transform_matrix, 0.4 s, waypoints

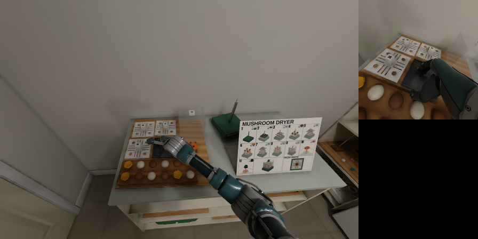R 574 128 89, -3 39 -92, 100 8 0, 46, tips 15 17 125, 24 77 125, 6 78 125, -10 40 66, -21 39 59. Base. Head 2 43. Camera 137 1 733, 73 3 -68, 4 -100 0
matrix: -0.073 0.997 -0.034 0.574 0.919 0.080 0.387 0.128 0.388 -0.003 -0.922 0.089; gripper: 0.046; thumb: 0.015 0.017 0.125; index: 0.024 0.077 0.125; middle: 0.006 0.078 0.125; ring: -0.010 0.040 0.066; little: -0.021 0.039 0.059
base: 0.000 0.000 0.000
head: 0.040 0.750

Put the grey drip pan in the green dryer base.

matrix: -0.087 0.995 -0.043 0.647 0.880 0.097 0.465 0.111 0.467 0.003 -0.884 0.079; thumb: 0.015 0.016 0.125; little: -0.021 0.039 0.060
